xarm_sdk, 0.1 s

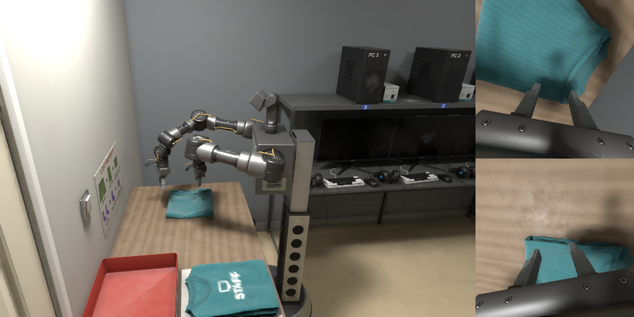R 651 -102 154, 5 17 -98, 36 -92 -14, 50. L 449 -168 151, 8 -23 -97, 34 -91 24, 50. Base. Camera 272 1535 1025, -3 -92 -39, -100 3 2
right.set_servo_cartesian([651.2, -102.0, 154.2, -171.9, -6.0, 20.3])
right.set_gripper_position(383)
left.set_servo_cartesian([448.9, -168.3, 151.2, 165.9, 0.1, 20.8])
left.set_gripper_position(385)
base.move(0.0, 0.0, 0.0)

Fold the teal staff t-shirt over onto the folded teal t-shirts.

right.set_servo_cartesian([650.1, -99.1, 152.7, -172.3, -5.9, 20.1])
left.set_servo_cartesian([447.7, -164.3, 150.3, 165.9, 0.1, 20.5])
